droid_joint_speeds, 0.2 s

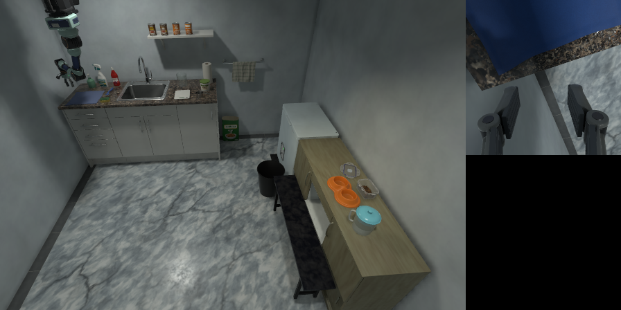R joints -50 19 88 0 -107 67, 294 344 325, 0 0 -100, -30 -95 0, 50. Torso joints 585. Base. Camera -2262 -1180 1395, 77 -4 -64, -7 -100 -1

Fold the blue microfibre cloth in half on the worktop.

[-0.31, -0.41, 0.24, -0.04, 0.19, 0.87, 0.48, 0.000, 0.000, 0.000, 0.00]
